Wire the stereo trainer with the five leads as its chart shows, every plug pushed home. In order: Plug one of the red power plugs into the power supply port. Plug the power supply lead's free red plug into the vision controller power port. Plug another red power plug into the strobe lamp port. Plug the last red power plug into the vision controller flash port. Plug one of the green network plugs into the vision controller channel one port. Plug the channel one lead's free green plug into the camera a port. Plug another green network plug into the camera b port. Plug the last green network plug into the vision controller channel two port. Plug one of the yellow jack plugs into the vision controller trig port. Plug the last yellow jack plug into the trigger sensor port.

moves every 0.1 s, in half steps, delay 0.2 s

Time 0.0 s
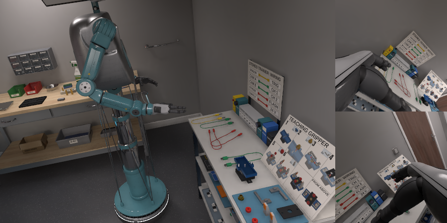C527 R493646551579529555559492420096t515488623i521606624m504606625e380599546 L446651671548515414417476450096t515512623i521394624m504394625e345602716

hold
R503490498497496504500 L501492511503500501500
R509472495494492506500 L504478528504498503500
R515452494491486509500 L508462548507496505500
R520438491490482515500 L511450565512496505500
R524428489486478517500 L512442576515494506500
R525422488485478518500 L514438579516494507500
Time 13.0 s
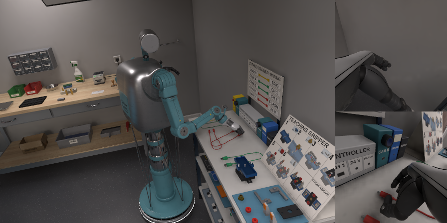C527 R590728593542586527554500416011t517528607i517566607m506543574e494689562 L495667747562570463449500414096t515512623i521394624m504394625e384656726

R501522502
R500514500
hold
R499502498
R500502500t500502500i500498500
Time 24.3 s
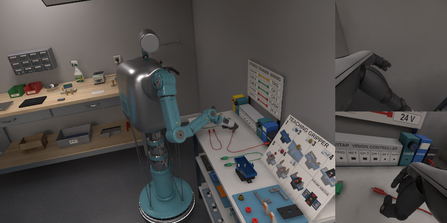C527 R577723601520587546591500459012t517528606i517566607m506544574e487684541 L495667747562570463449500414096t515512623i521394624m504394625e384656726

R521528518
R512528509
R504528503
R500524500
R500518500
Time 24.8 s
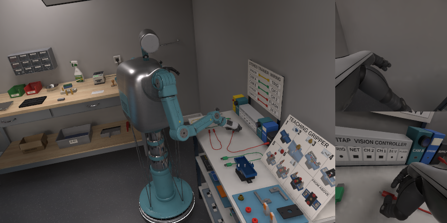C527 R584731605521586546591500458012t517528606i517566607m506544574e492687549 L495667747562570463449500414096t515512623i521394624m504394625e384656726

hold
R500504500
Rt500502500i500498500
Rt500504500i500495500
hold
Rt500504500i501495500
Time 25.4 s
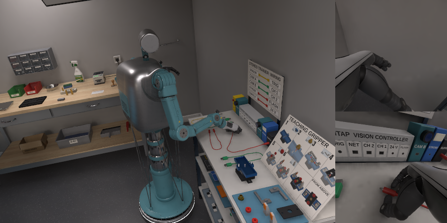C527 R584734605522586546591500458011t518529606i517566607m506544574e491687551 L495667747562570463449500414096t515512623i521394624m504394625e384656726

Ri501495500
hold
Rt499502500i500495500
Rt500498500i499500500
Rt500502498i500497498m500500499
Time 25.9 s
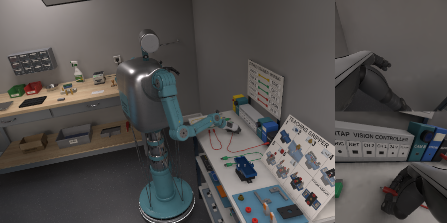C527 R584734606522586546591500458003t518533606i519558608m506544574e491687551 L495667747562570463449500414096t515512623i521394624m504394625e384656726

Rt500506497i501494496m500500497
Rt501510496i502491495
Rt500507497i501494497m500500497
Rt500504499i501495499m500500497
Rt500503499i500496499m500500497
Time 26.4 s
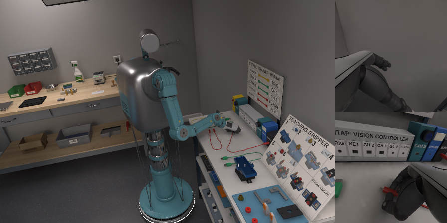C527 R584734605521586546591500458001t518534605i519557606m506544571e491687551 L495667747562570463449500414096t515512623i521394624m504394625e384656726

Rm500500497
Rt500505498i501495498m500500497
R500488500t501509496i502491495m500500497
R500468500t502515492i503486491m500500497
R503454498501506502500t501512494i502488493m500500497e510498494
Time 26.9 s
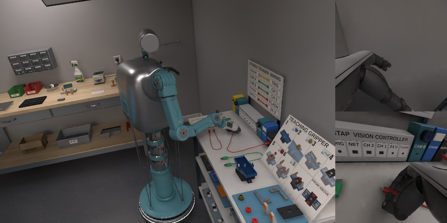C527 R583734605521586546591500458001t518534606i519557607m506544567e491687551 L495667747562570463449500414096t515512623i521394624m504394625e384656726

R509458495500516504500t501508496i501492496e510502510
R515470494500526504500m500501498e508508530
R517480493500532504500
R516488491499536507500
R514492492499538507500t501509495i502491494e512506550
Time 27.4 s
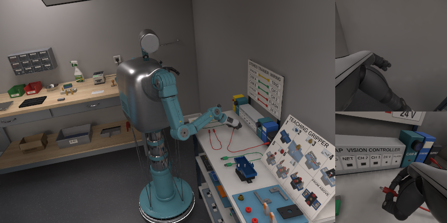C527 R586724604526587543582503443001t518535606i519557608m506545563e493688555 L495667747562570463449500414096t515512623i521394624m504394625e384656727

R511494496502538508500e522500536
R510494497504538507500t501508496i501492495e529498527
R511496496504536507500e533496523
R511496496502536508500e534494524
R513498495502538508500e539490521
